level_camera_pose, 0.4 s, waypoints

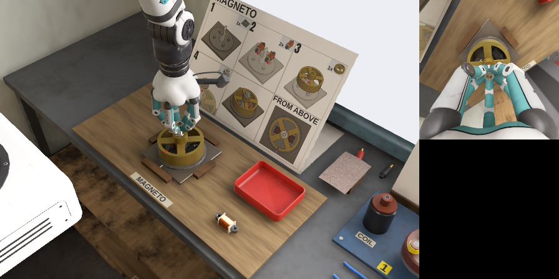R -77 702 746, 0 100 -1, -81 0 -58, 16, tips 0 -16 147, 15 -5 147, 9 13 146, -9 13 148, -15 -5 147. Camera 817, -1 71 70, 100 1 0
R481675437500600499419500442016t500500500i500500500m500500500r500500500l500500500

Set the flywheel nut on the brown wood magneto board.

R481674437500600499419500442001t500507497i493501497m494495496r506491495l508504495
